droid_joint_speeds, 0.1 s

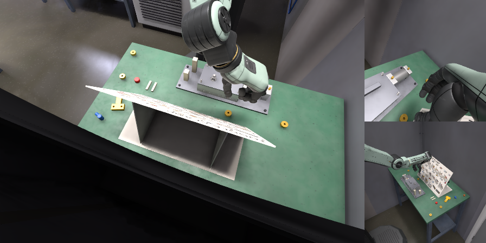R joints -7 42 39 37 -87 -101, 654 194 960, 0 0 -100, -26 97 0, 31, tips 19 31 149, 31 81 150, 8 81 150, -14 48 79. Torso joints 844. Base. Camera 978 136 1405, -37 -14 -92, -33 94 -1

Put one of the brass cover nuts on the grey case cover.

[0.00, 0.04, -0.16, 0.00, 0.09, -0.07, 0.73, 0.000, 0.000, 0.000, 0.000, 0.000, 0.000, 0.000, 0.000, 0.000, 0.000, 0.000, 0.000, -0.007, 0.000, 0.000, 0.00]
